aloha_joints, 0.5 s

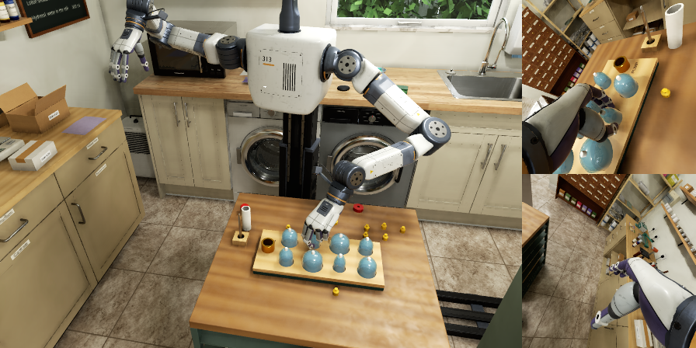R joints 73 101 -37 124 -83 85 -153, 378 -420 433, 0 0 -100, 100 0 0, 96, tips 15 -12 123, 21 106 124, 4 106 125, -13 107 122, -28 104 102. L joints 20 59 -40 112 46 -50 19, 495 266 44, 0 0 -100, -91 41 0, 26, tips 15 -27 124, 24 -68 125, 6 -68 125, -10 -43 56, -22 -42 51. Torso joints 840. Base. Camera 1286 469 818, -75 -36 -55, -42 91 -2
[0.346, 1.034, -0.704, 1.951, 0.798, -0.879, 0.329, 0.27, 0.015, -0.027, 0.124, 0.024, -0.068, 0.125, 0.006, -0.068, 0.125, -0.010, -0.043, 0.056, -0.022, -0.042, 0.051, 1.274, 1.759, -0.637, 2.156, -1.443, 1.487, -2.673, 1.00, 0.015, -0.012, 0.123, 0.021, 0.106, 0.124, 0.004, 0.106, 0.125, -0.013, 0.107, 0.122, -0.028, 0.104, 0.102, 0.840, 0.000, 0.000, 0.000]

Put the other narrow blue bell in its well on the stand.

[0.345, 1.035, -0.704, 1.952, 0.797, -0.880, 0.329, 0.42, 0.015, -0.018, 0.124, 0.024, -0.076, 0.125, 0.006, -0.076, 0.125, -0.010, -0.041, 0.059, -0.021, -0.041, 0.051, 1.274, 1.759, -0.637, 2.156, -1.443, 1.487, -2.673, 1.00, 0.015, -0.012, 0.123, 0.021, 0.106, 0.124, 0.004, 0.106, 0.125, -0.013, 0.107, 0.122, -0.028, 0.104, 0.102, 0.840, 0.000, 0.000, 0.000]
